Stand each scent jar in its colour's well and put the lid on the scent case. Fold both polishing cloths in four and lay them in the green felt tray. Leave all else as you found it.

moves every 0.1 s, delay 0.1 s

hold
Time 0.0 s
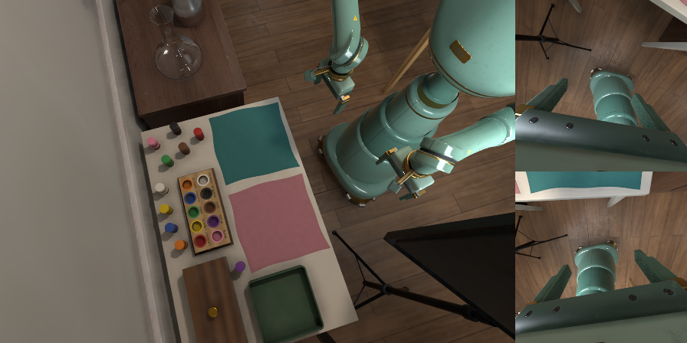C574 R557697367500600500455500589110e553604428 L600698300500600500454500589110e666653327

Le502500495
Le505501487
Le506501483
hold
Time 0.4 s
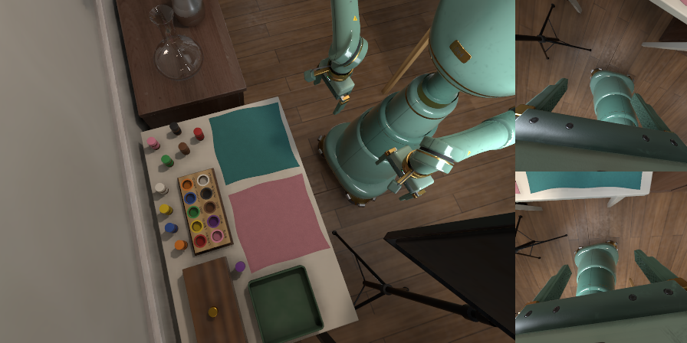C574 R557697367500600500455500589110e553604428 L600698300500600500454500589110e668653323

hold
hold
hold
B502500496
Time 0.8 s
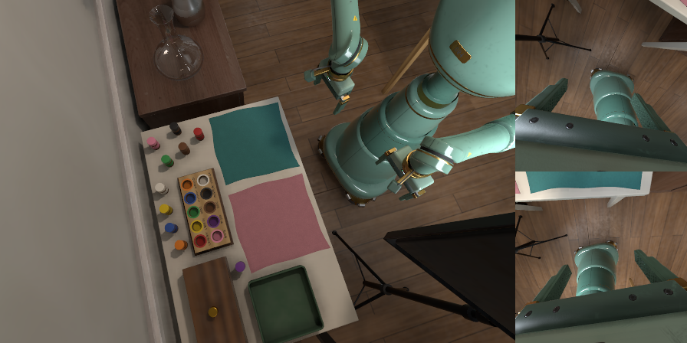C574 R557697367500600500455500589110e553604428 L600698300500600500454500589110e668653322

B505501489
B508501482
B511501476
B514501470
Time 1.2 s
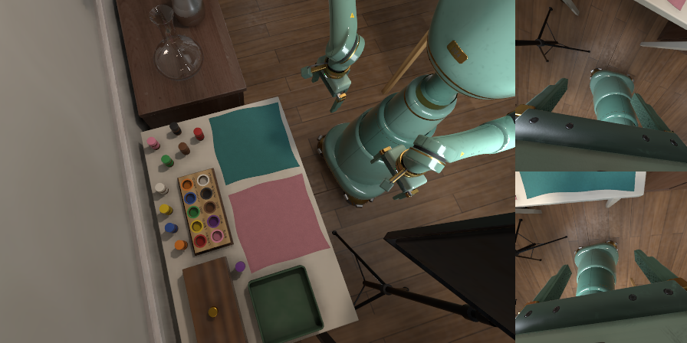C574 R554697370500600500460500591110e553604432 L593698301500600500459500591110e662653320

B517501463
B520501458
B522502453
B524502448
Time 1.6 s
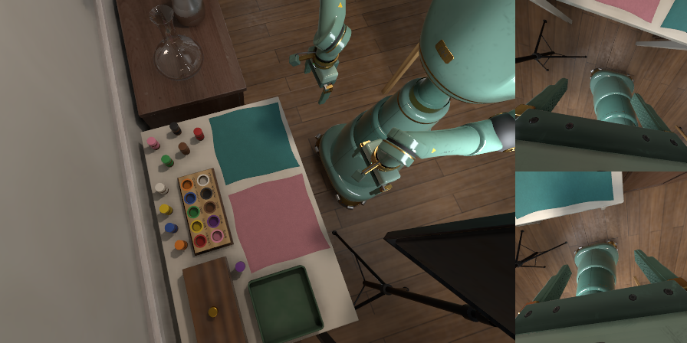C574 R546697379500600500471500596110e552604441 L576698306500600500471500596110e647653316

B526502444
B528502441
B529501438
B530501436
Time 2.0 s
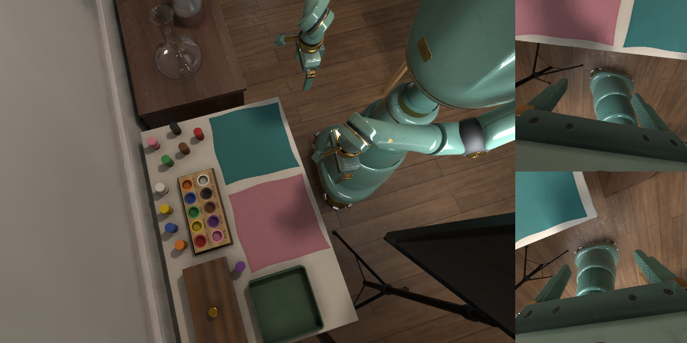C574 R536697394500600500489500599110e554604453 L553698316500600500488500599110e625653314

B531502434
B532502433
B531502434
B531502435
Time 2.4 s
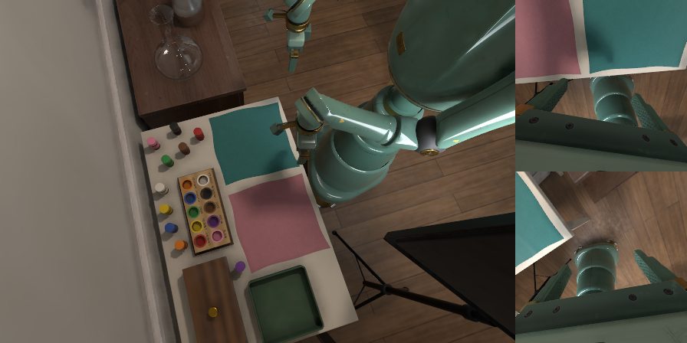C574 R529697412500600500509500600110e558604466 L530698332500600500508500600110e599653316

B530501435
B529501437
B528502441
B526502444
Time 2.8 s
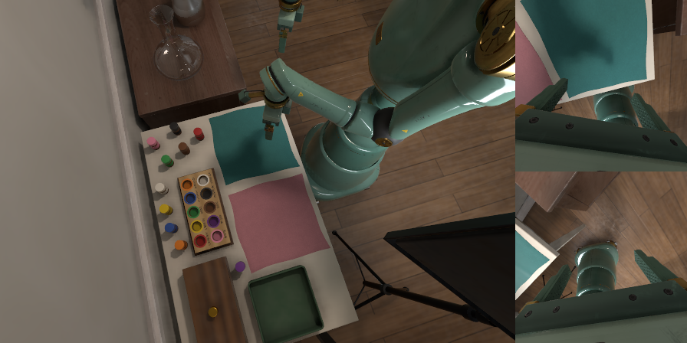C574 R525697430500600500528500596110e564604478 L511698352500600500527500596110e576653323

R501499499 B524501448
L501499500 B522501453
B520502458
B517502463
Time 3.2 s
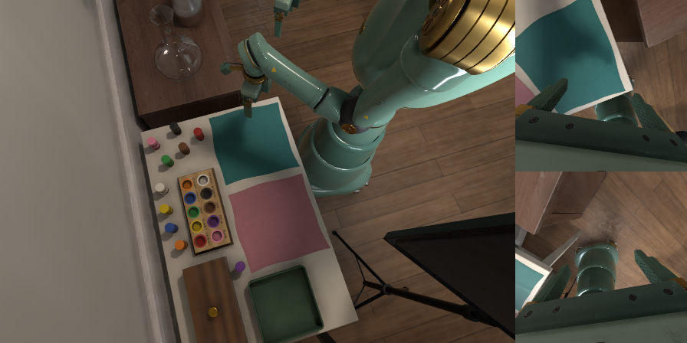C574 R525697445500600500541500591110e570604486 L500698370500600500541500591110e560653331

B514501469
B512501476
B509501482
B505500489
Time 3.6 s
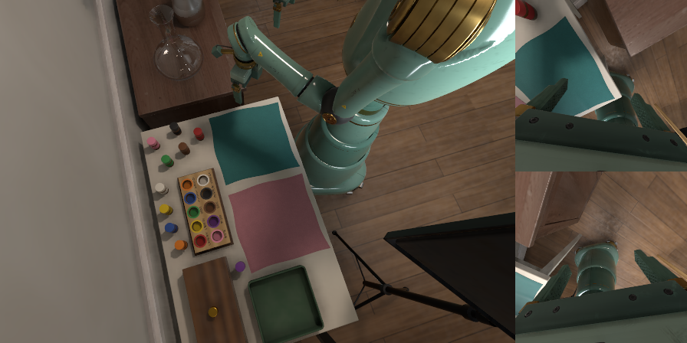C574 R526697452500600500548500587110e574604490 L495698379500600500548500588110e551653336

hold
hold
hold
hold
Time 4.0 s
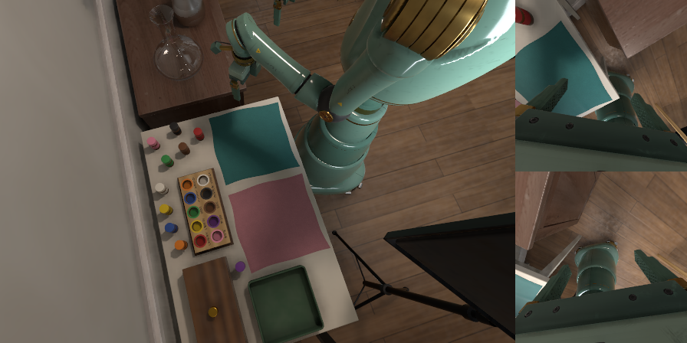C574 R526697453500600500549500587110e575604491 L494698380500600500548500588110e551653336

hold
hold
hold
hold
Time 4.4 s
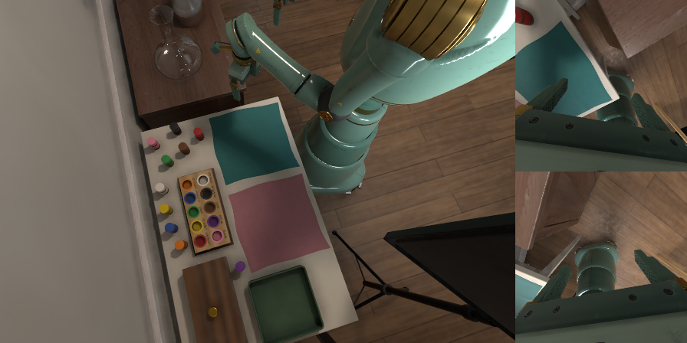C574 R526697453500600500549500587110e575604491 L494698380500600500548500588110e551653336

R500499500e500501501 L500499500e501503502
Re500502503 Le502508505
Re500504505 Le503512508
Re500505505 Le504513509
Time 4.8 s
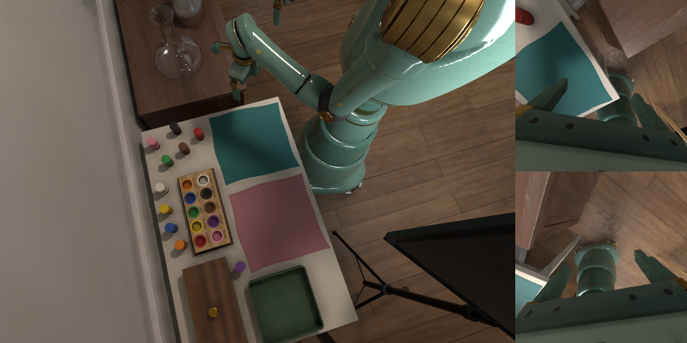C574 R526697453500600500549500587110e575605492 L494698380500600500548500587110e552656338

Re500505504 L501500500e503510508
R500500499 Le502506505
hold
R500500500
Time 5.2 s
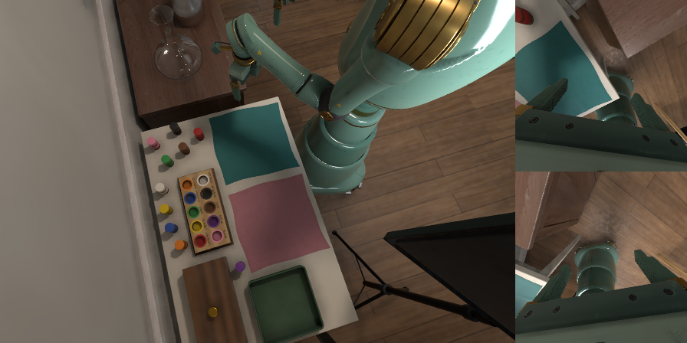C574 R526697453500600500549500587110e575606493 L494698380500600500548500588110e553659340

hold
hold
L494498496500497502496
L488495491500494505488
L483493485501490507500
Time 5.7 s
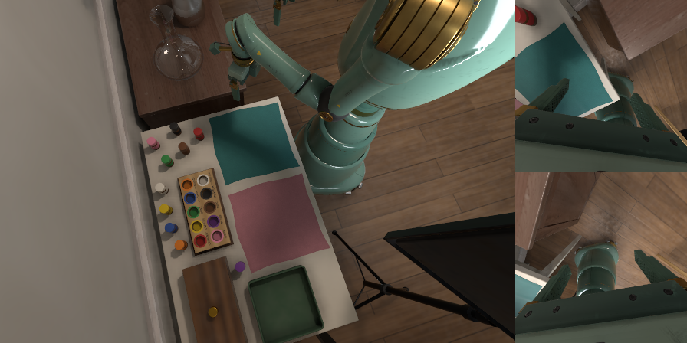C574 R526697453500600500549500587110e575606493 L492697378497600500544501590098e552659339

L479492482501488508492
L477491481501487509500
L476490482501487510492
L476490482501487510500
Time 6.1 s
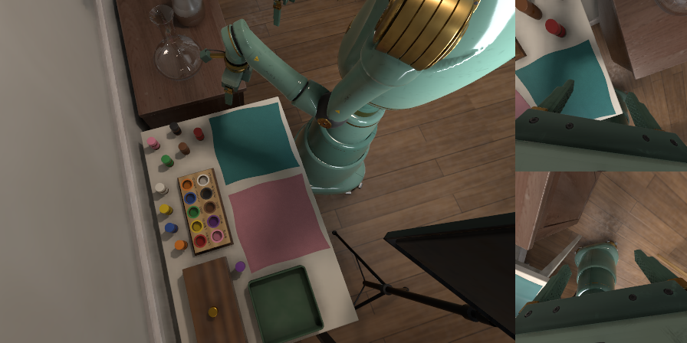C574 R526697453500600500549500587110e575606493 L482693370484599500526504596082e550660334

L477491481501487509493
L477491481501487509500e492499486
L477490481501488510492
L477490481501488510500
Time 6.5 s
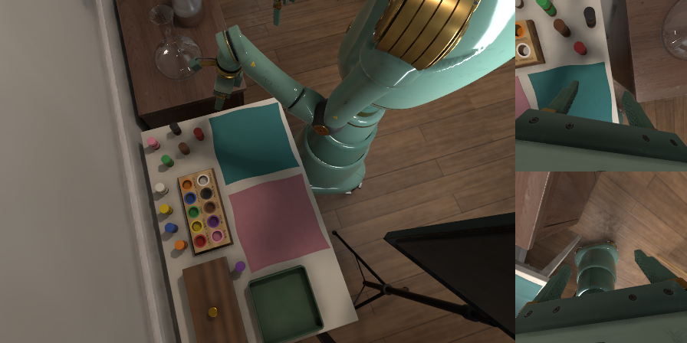C574 R526697453500600500549500587110e575606493 L471689362470595497506505600067e547659329

L477491481501487509492
L477491482501487509500
L477491482501487509494
L479491483501489509500
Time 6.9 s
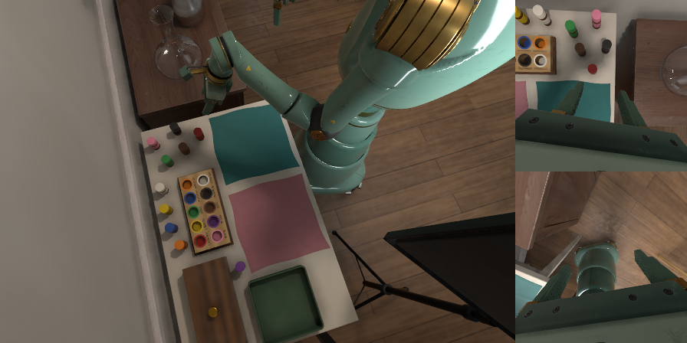C574 R526697453500600500549500587110e575606493 L461686354459591491486503599053e544659326

L482492485501490508497
L486493488500492506500
L490495492500495504500
L495497496500497503500e497499495
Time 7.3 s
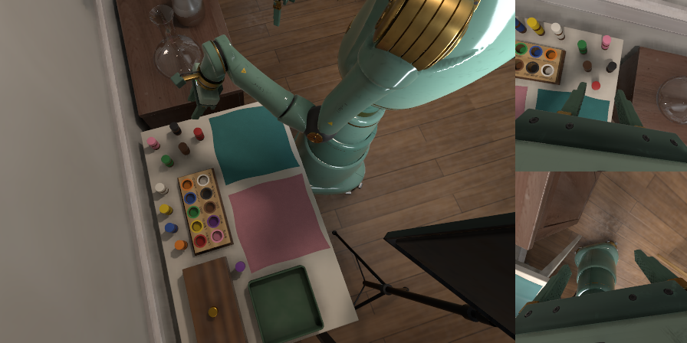C574 R526697453500600500549500587110e575606493 L455683349453587487474500597050e542658325

L499499498500499501500
hold
hold
L501500500
R500499500 L501502500
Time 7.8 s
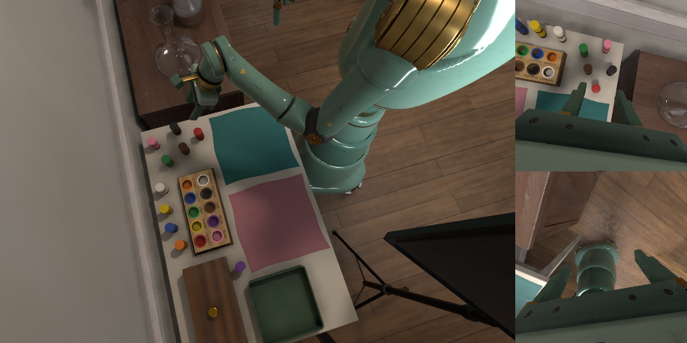C574 R526697453500600500549500587110e575606493 L454683349452587486473500596050e541658324

Re500501502 L501505500e500505500
Re500503504 L500508500e500510501
R501499500e500504505 L500511500e499513501
Re500505505 L500513500e500514500
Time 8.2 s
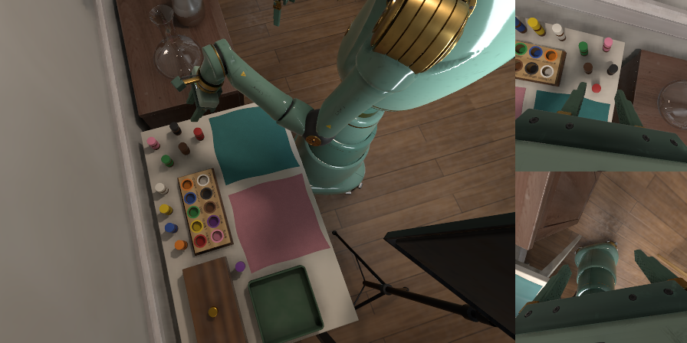C574 R526697453500600500549500587110e575607494 L454687349452587486473500596050e541662324

Re500506505 L500516500e500517500
Re499507506 L500518500e500519501
R500499500e500508506 L500519500e500521501
Re500508506 L500519500e500521500
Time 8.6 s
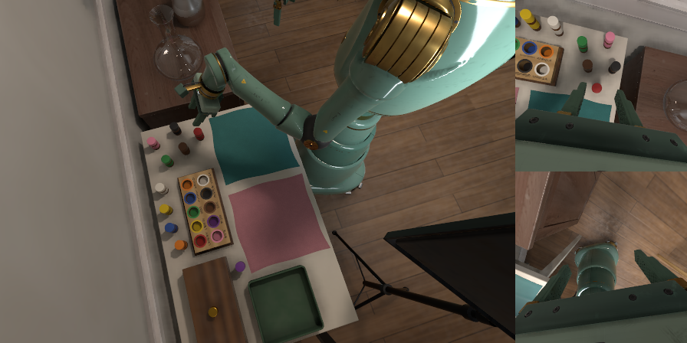C574 R526697453500600500549500587110e575610497 L454695349452587486473500596050e541670324

Re499508506 L501520500e500521500
Re499509505 L501520500e500521500
Re499509505 L500518500e499520501
R500500500e499508504 L500516500e499518501
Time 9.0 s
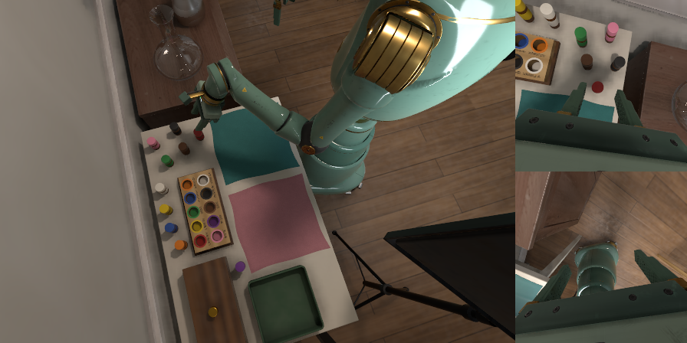C574 R526696453500600500549500587110e575614499 L454703349452587486473500596050e541679324

Re499507503 L500514500e500516501
Re499506503 L501512500e500513500
R500501500 L501508499e500509500
L500505499e500506500
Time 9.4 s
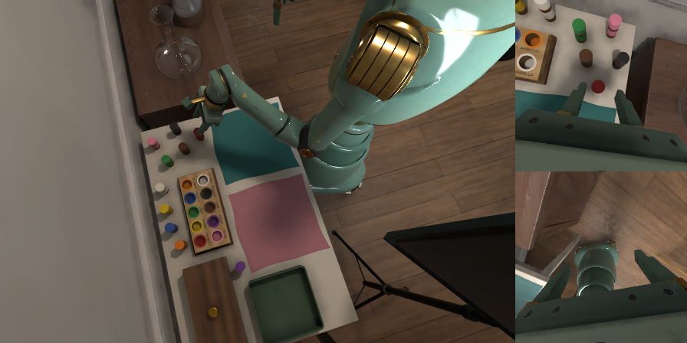C574 R526697453500600500549500587110e574617501 L454708349452587486473500596050e541685324

hold
hold
hold
L499505499
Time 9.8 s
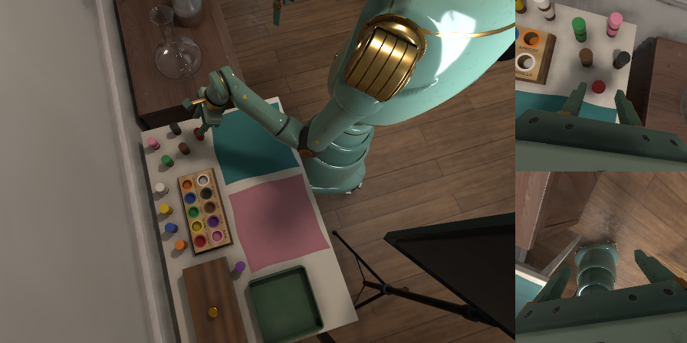C574 R526697453500600500549500587110e574617501 L454709349452587486473500596050e541685324

L497509498
L495513497
L494516497500500500503
L495518498
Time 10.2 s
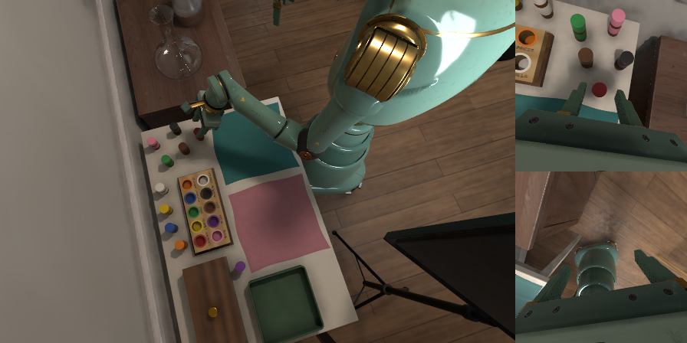C574 R526697453500600500549500587110e574617501 L452715348452587486473500596053e540685322

L497518499500500500495
L499514499
L500509499
L501504500
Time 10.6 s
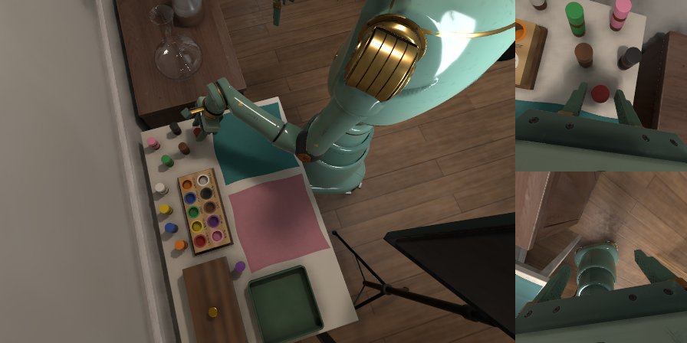C574 R526697453500600500549500587110e574617501 L451721347452587486473501596048e540685320

L501501500
hold
L500500500501500501472
hold
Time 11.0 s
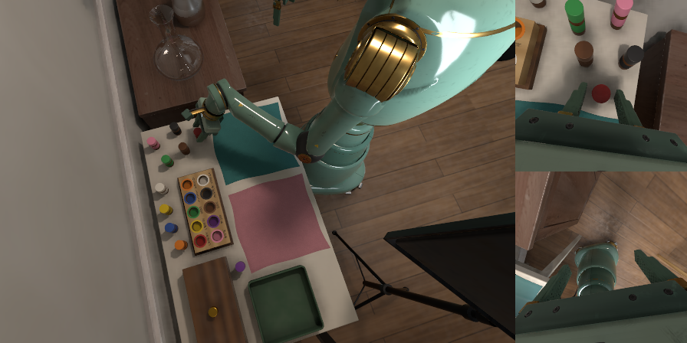C574 R526697453500600500549500587110e574617501 L451721347452587487473500596028e540685320

L501500500500500500500
hold
L500499500500500500492
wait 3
L501489500
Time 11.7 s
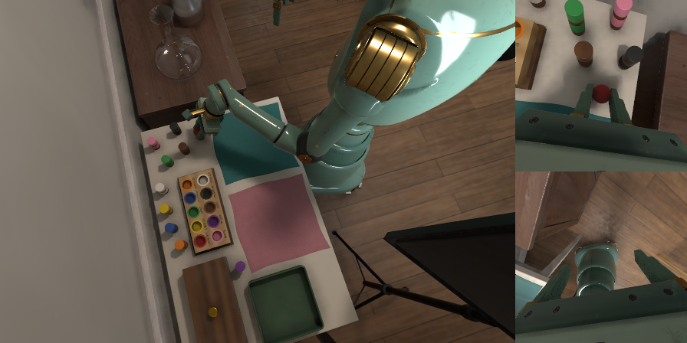C574 R526697453500600500549500587110e574617501 L451721347452586487473500596027e540685320

L501478499e497500504
L501472494e496499503
L500471486499499499500e497499501
L501480473
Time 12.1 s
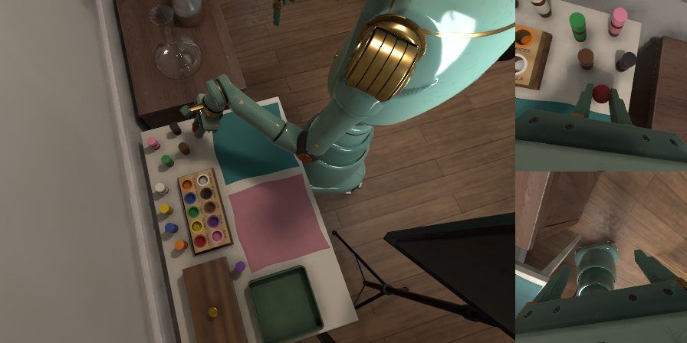C574 R526697453500600500549500587110e574617501 L452712345452587487473500596027e539684320

L502491461500500500500
L503497455
R501499499 L503499454
L503499454
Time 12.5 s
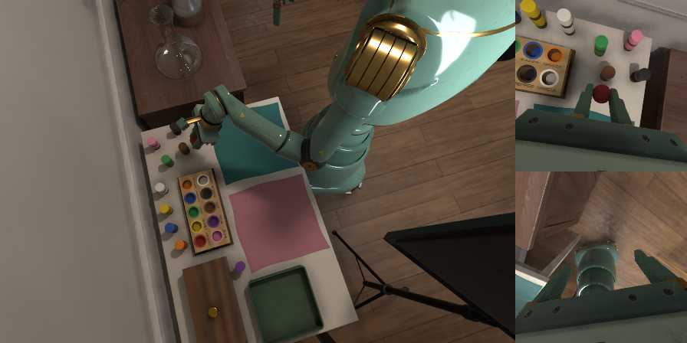C574 R526697453500600500549500587110e574617501 L452708329452587487473500596027e543683309

L503499454
L503499454e510490468
L503499454
L503499454
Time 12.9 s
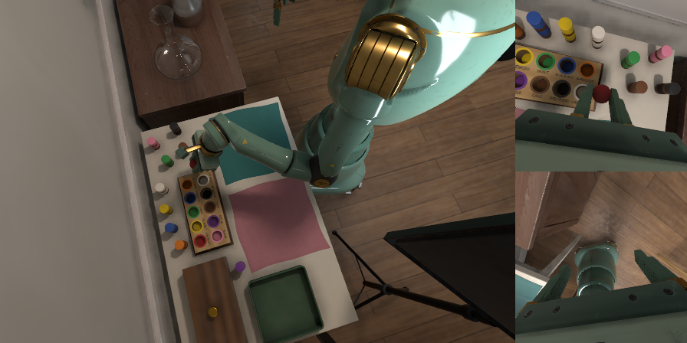C574 R526697453500600500549500587110e574617501 L454708309452587487473500596027e548679296

L503499454
L503499454499500500500
L503499454
L503500454
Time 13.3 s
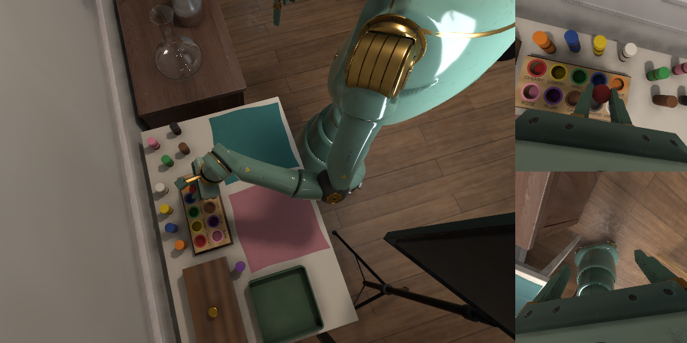C574 R526697453500600500549500587110e574617501 L455708288452587486473500596027e552674286

L503499454
L503499454
L503499455
L503501461
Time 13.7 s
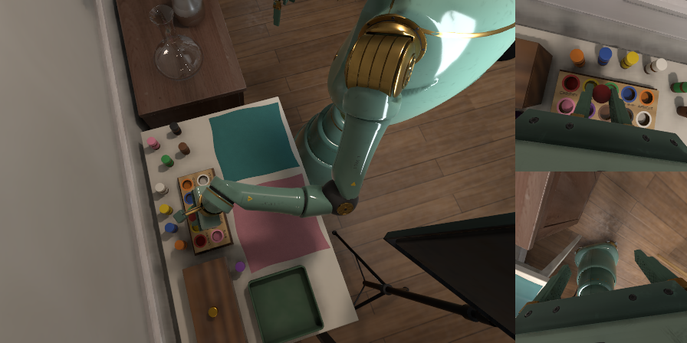C574 R526697453500600500549500587110e574617501 L456708268452587486473500596027e554668279

L503504470
L501510483
L500513494
L501509499
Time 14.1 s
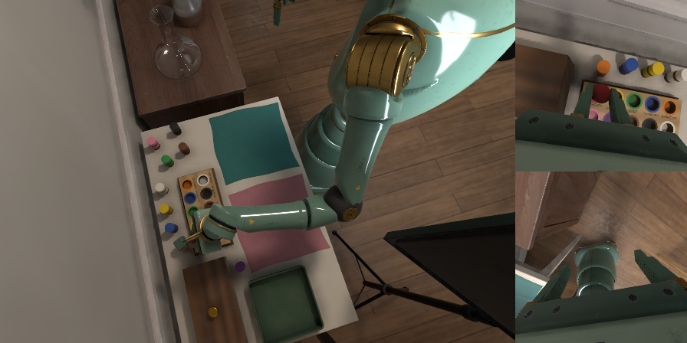C574 R526697453500600500549500587110e574617501 L456711257452587486473500596027e554667277

L501503500
hold
hold
L501501500
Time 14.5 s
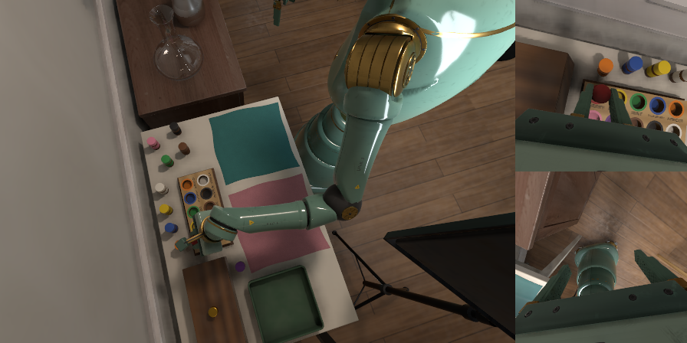C574 R526697453500600500549500587110e574617501 L457713257452587486473501596027e554668278

L502502500
L503503500
L502503500
hold
